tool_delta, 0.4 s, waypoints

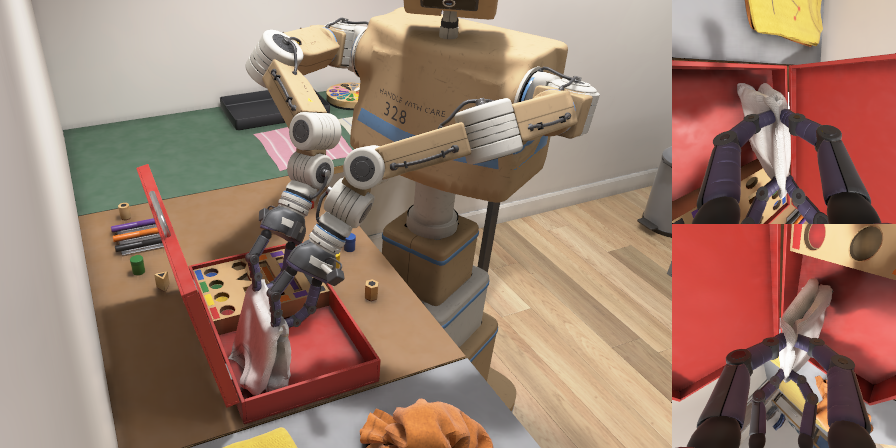R -133 751 934, -39 71 -58, 71 64 31, 2, tips 0 -2 145, 0 17 145. L -90 752 839, -51 76 -41, -70 -64 -31, 1, tips 0 2 145, 0 -16 144. Base. Camera 905, 1 55 83, 100 -1 0

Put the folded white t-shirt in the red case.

R494589488473500511498t500517490i500476489 L500413488528500505499t500483490i500521491 B500500500
